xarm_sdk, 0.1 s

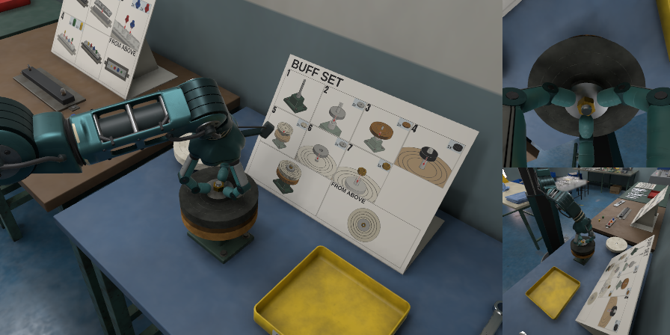R 541 77 138, 0 0 -100, -53 -85 -1, 29, tips 0 -23 136, 20 12 136, -20 12 137. Base. Camera 384 -525 726, 26 71 -65, 94 -33 2
arm.set_servo_cartesian([540.6, 77.4, 138.2, -179.7, -0.1, -31.8])
arm.set_gripper_position(168)
arm.move_thumb(0.0, -22.7, 136.3)
arm.move_index(19.9, 11.5, 136.1)
arm.move_middle(-19.9, 11.5, 136.7)
base.move(0.0, 0.0, 0.0)

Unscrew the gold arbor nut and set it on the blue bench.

arm.set_servo_cartesian([540.9, 77.0, 138.0, -179.7, -0.1, -31.8])
arm.set_gripper_position(143)
arm.move_thumb(0.0, -18.7, 136.3)
arm.move_index(17.0, 9.5, 136.1)
arm.move_middle(-15.9, 9.5, 136.7)
